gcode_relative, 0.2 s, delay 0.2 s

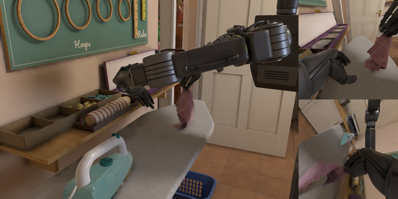R 399 -16 1071, 43 15 -89, -1 99 16, 0, tips 12 37 103, 17 47 106, 3 45 105, -11 41 102, -23 42 92. L 513 97 1008, -47 -30 -83, -53 85 0, 40, tips 13 -13 104, 17 -66 105, 3 -66 105, -11 -66 102, -23 -68 92. Base. Camera -9 1013 1366, 48 -82 -30, -86 -50 0

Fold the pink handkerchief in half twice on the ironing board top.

T1 G91 G1 X0.4 Y5.3 Z17.6 A0.0 B0.1 C-0.5 S0.0
T2 G91 G1 X2.6 Y3.2 Z15.5 A-0.2 B0.5 C0.0 S40.1
